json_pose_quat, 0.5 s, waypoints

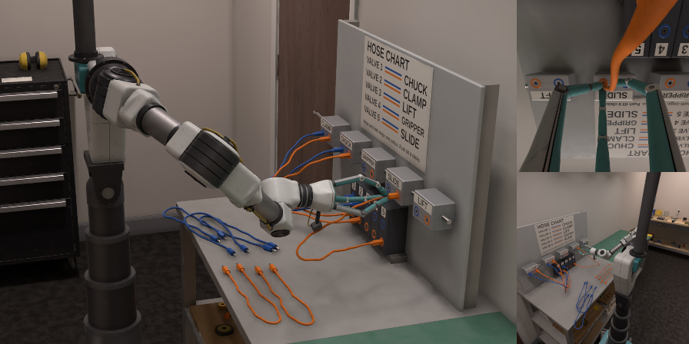R 664 -349 215, 99 -1 -13, 7 86 50, 14, tips 0 -7 200, 19 16 200, -7 3 200. Base. Camera -233 -2191 1025, 28 90 -34, 96 -29 1
{"arm": {"position": [0.664, -0.349, 0.215], "rotation": [0.638, 0.197, 0.724, 0.169], "gripper": 0.014, "thumb": [0.000, -0.007, 0.200], "index": [0.019, 0.016, 0.200], "middle": [-0.007, 0.003, 0.200]}, "base": [0.000, 0.000, 0.000]}

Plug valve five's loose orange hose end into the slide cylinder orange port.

{"arm": {"position": [0.661, -0.351, 0.221], "rotation": [0.637, 0.199, 0.725, 0.169], "gripper": 0.011, "thumb": [0.000, -0.007, 0.199], "middle": [0.001, 0.004, 0.198]}}
